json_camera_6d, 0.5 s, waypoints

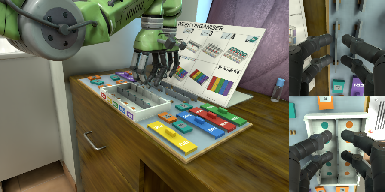R 13 -44 607, -4 92 39, -80 21 -56, 12, tips 18 -14 147, 18 14 147, -18 14 147, -18 -14 146. L 85 -93 840, -4 92 39, -80 20 -57, 12, tips 18 14 147, 18 -14 147, -18 -14 147, -18 14 147. Base. Camera 309, 4 -92 -39
{"right": {"position": [0.013, -0.044, 0.607], "rotation": [0.598, 0.339, -0.726, -0.800, 0.206, -0.563], "gripper": 0.012, "thumb": [0.018, -0.014, 0.147], "index": [0.018, 0.014, 0.147], "middle": [-0.018, 0.014, 0.147], "ring": [-0.018, -0.014, 0.146]}, "left": {"position": [0.085, -0.093, 0.840], "rotation": [0.599, 0.338, -0.726, -0.799, 0.204, -0.565], "gripper": 0.012, "thumb": [0.018, 0.014, 0.147], "index": [0.018, -0.014, 0.147], "middle": [-0.018, -0.014, 0.147], "ring": [-0.018, 0.014, 0.147]}, "base": [0.000, 0.000, 0.000]}

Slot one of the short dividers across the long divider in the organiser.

{"right": {"position": [0.013, -0.044, 0.607], "rotation": [0.598, 0.339, -0.726, -0.800, 0.206, -0.563], "gripper": 0.012, "thumb": [0.018, -0.014, 0.147], "index": [0.018, 0.014, 0.147], "middle": [-0.018, 0.014, 0.147], "ring": [-0.018, -0.014, 0.146]}, "left": {"position": [0.069, -0.071, 0.871], "rotation": [0.593, 0.332, -0.734, -0.804, 0.200, -0.560], "gripper": 0.013, "thumb": [0.018, 0.014, 0.147], "index": [0.018, -0.014, 0.147], "middle": [-0.018, -0.014, 0.147], "ring": [-0.018, 0.014, 0.147]}, "base": [0.000, 0.000, 0.000]}
